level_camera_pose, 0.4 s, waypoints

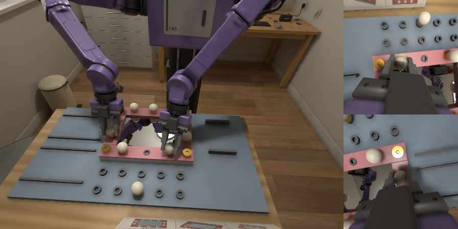R -205 503 424, -2 96 -29, -100 0 5, 34. L 7 499 354, -15 87 -47, -95 0 31, 34. Base. Camera 1398, 2 70 72, 100 -3 0
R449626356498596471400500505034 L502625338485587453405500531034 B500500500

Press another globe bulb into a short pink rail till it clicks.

R449629356498596471400500506027 L502628339485587453405500531027 B500500499
